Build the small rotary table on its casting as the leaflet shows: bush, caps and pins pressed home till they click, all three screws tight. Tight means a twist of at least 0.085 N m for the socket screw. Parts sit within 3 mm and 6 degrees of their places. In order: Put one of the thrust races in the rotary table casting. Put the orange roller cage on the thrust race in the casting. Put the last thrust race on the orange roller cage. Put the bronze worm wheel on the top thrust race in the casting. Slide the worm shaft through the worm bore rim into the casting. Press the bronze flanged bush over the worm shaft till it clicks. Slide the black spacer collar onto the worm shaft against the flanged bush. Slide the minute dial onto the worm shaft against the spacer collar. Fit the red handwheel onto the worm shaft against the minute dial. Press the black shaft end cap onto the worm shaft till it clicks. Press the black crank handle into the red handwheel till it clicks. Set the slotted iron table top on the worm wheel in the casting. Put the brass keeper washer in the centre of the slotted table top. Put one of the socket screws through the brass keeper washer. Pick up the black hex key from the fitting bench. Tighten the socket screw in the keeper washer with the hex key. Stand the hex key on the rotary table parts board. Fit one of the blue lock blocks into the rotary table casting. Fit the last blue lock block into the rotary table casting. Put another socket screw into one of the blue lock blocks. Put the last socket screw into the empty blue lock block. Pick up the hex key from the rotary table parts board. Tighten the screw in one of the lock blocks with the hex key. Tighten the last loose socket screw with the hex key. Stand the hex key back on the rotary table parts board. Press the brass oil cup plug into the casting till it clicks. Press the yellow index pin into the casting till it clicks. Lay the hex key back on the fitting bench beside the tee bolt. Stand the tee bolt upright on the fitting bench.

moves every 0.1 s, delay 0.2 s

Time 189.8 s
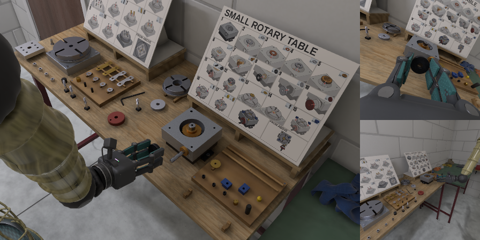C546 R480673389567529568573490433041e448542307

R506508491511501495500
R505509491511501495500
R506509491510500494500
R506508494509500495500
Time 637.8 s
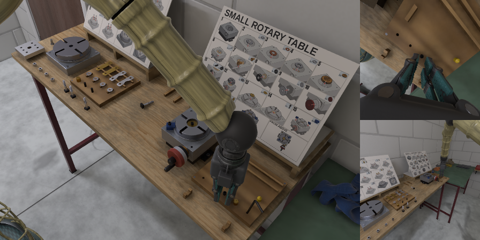C546 R528682365499600500594500466017e445543395

hold
hold
hold
hold
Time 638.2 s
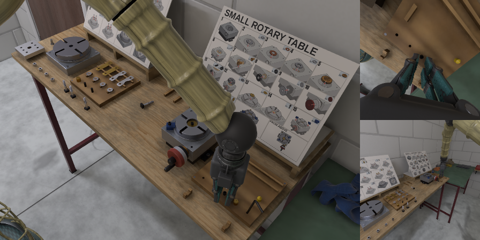C546 R528682365499600500594500466017e445543395

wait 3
R499500500
hold
R499502500
R499503501
R499503501
R499503500
R499503500
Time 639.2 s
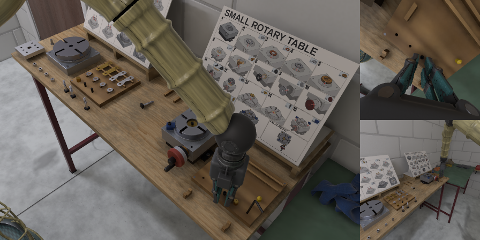C546 R528683365499600500594500466017e445543395

R499503501
R500503501
R500503500
R499502500
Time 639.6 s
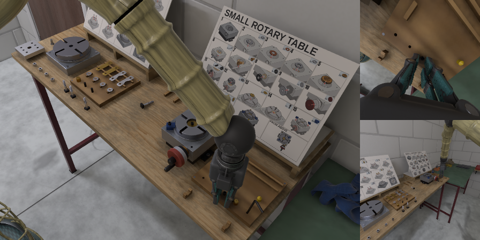C546 R528685366500600500594500466017e446544395

hold
hold
hold
hold
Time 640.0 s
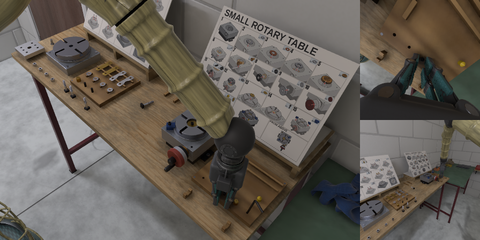C546 R528686365500600500594500466017e446545395

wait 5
R500500500500500500483
hold
hold
hold
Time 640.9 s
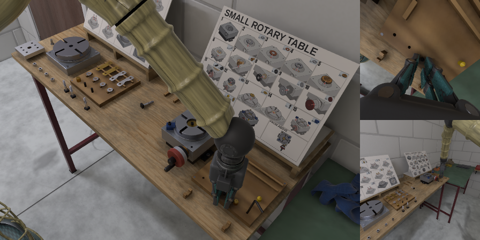C546 R528686365500600500594500466011e446545395

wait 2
R499499500
R499498500
R499496501
R499495501
R500494500
R500493500
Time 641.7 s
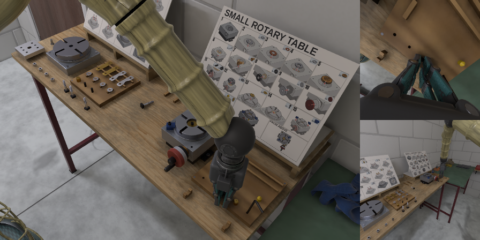C546 R528685366499600500594500466009e446545395

R500493500
R499493500
R499492500500499500500
R499492501
